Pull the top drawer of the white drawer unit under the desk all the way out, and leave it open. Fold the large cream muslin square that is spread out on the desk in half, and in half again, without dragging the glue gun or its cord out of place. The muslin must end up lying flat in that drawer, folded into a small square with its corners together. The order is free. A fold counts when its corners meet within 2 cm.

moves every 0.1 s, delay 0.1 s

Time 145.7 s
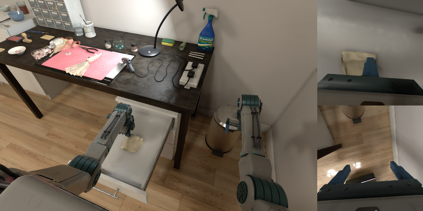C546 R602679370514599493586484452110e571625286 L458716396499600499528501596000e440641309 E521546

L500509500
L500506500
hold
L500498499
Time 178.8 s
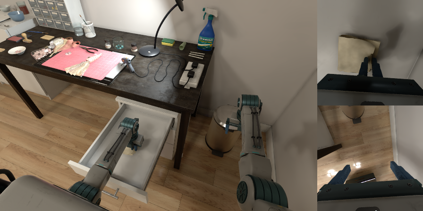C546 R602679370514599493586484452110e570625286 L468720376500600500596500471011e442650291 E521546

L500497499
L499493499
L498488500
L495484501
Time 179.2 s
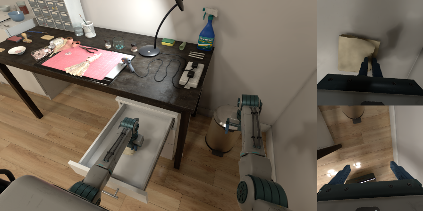C546 R602679370514599493586484452110e570625286 L468719376500600500596500471011e442650291 E521546

L491484501
L488485500
L489487500
L493491500
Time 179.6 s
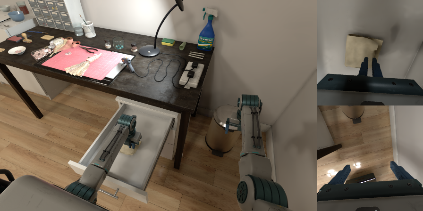C546 R602679370514599493586484452110e570625286 L466714377500600500596500471011e439650290 E521546

hold
hold
hold
L498500497500506500503
L496502495500512500496
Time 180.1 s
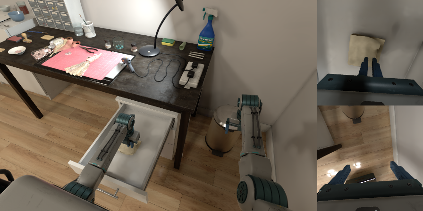C546 R602679370514599493586484452110e570625286 L464712377500600500596500471011e437650291 E521546

L495503492500518500500
L495503492501521500490
L495504492501521500500
L495505492500519500500
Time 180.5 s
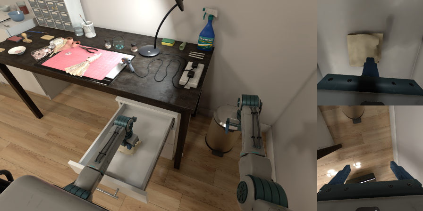C546 R602679370514599493586484452110e571625286 L462714375500600500587500451000e436650289 E521546

L497507494500512500500
L499508497
L501507498
L503505498
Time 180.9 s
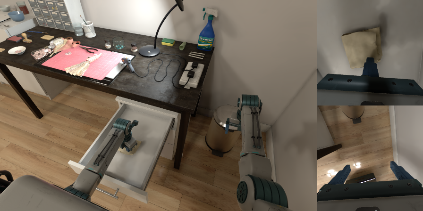C546 R602679370514599493586484452110e571625286 L461717373500600500579500439000e435651287 E521546

L504502497500500500500
L504500496
L504498496
L504496496
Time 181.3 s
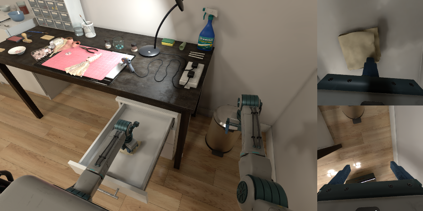C546 R602679370514599493586484452110e571625286 L462718372500600500579500439000e436651286 E521546

L503495497
L503495497
L503496497
L504497496
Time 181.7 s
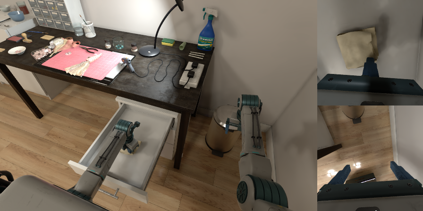C546 R602679370514599493586484452110e571625286 L463717371500600500579500439000e436651285 E521546

L504498496
L504499496
L503501497
L503503498
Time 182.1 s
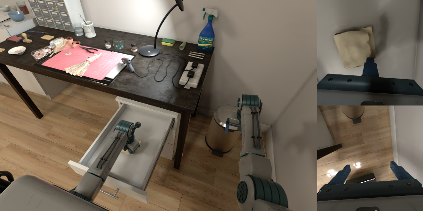C546 R602679370514599493586484452110e571625286 L465717370500600500579500439000e437652284 E521546

L502505499
L502505500
L501505500
L501504501
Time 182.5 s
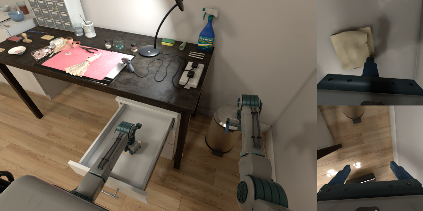C546 R602679370514599493586484452110e571625286 L465719370500600500579500439000e438652284 E521546

hold
hold
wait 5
L500498499
L500494499
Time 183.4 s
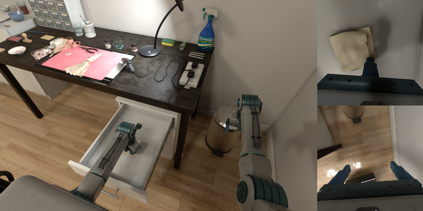C546 R602679370514599493586484452110e570625286 L466720371500600500579500439000e438652285 E521546

L500489500500499500510
L499484505500496500509
L498482509500493500515
L497483512500490500500
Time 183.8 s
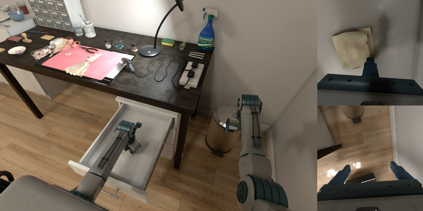C546 R602679370514599493586484452110e571625286 L466717371500600500580500440000e438651285 E521546

L496485512500490500500
L497489509500493500500
hold
hold
